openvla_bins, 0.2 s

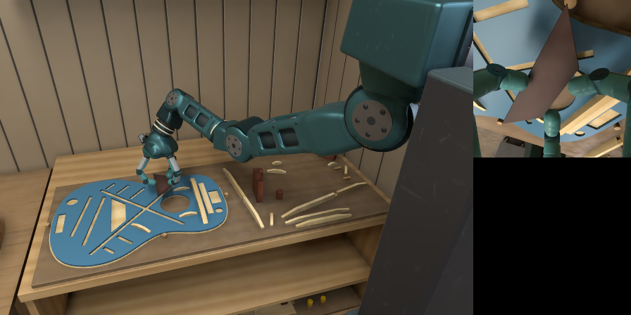R -210 74 1036, 6 92 38, 96 -16 24, 43, tips 0 -35 139, 23 14 136, -24 14 136. Base. Camera 665, 0 -85 -52

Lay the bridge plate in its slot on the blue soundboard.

88 149 105 137 124 135 49 128 128 128 128 128 128 128 128 128 128 128 128
